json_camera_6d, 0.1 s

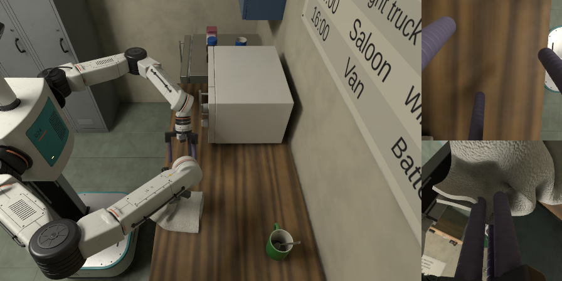R -202 229 1013, -52 52 68, 85 41 33, 12. L -112 78 1143, 2 96 30, -97 9 -24, 110. Camera 1842, 0 -66 -75
{"right": {"position": [-0.202, 0.229, 1.013], "rotation": [0.106, -0.747, 0.656, 0.849, 0.412, 0.331], "gripper": 0.012}, "left": {"position": [-0.112, 0.078, 1.143], "rotation": [0.258, 0.281, -0.924, -0.966, 0.092, -0.242], "gripper": 0.110}}

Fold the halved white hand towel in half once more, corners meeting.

{"right": {"position": [-0.226, 0.228, 1.017], "rotation": [0.107, -0.748, 0.655, 0.849, 0.412, 0.331], "gripper": 0.007}, "left": {"position": [-0.112, 0.078, 1.143], "rotation": [0.258, 0.281, -0.924, -0.966, 0.092, -0.242], "gripper": 0.110}}
